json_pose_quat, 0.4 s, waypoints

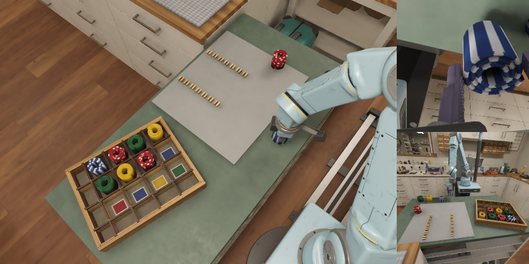R 354 -194 121, 0 -1 -100, 48 -88 1, 52. Base. Camera 259 210 910, 34 -29 -89, -75 -66 -7
{"arm": {"position": [0.354, -0.194, 0.121], "rotation": [0.006, 0.969, 0.248, -0.001], "gripper": 0.052}, "base": [0.000, 0.000, 0.000]}

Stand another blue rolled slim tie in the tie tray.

{"arm": {"position": [0.403, -0.146, 0.145], "rotation": [0.003, 0.969, 0.246, 0.000], "gripper": 0.046}, "base": [0.000, -0.001, 0.000]}
